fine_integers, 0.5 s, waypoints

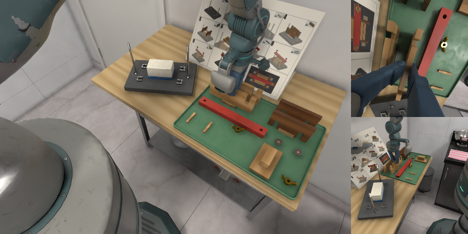R 576 -226 877, 0 0 -100, -98 22 0, 11. Camera 47 -293 1412, 53 29 -80, 43 -90 -5
57576,-22563,87685,19607,-24538,-47,1099

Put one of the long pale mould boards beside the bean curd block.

56694,-19060,91223,20390,-23891,-68,0
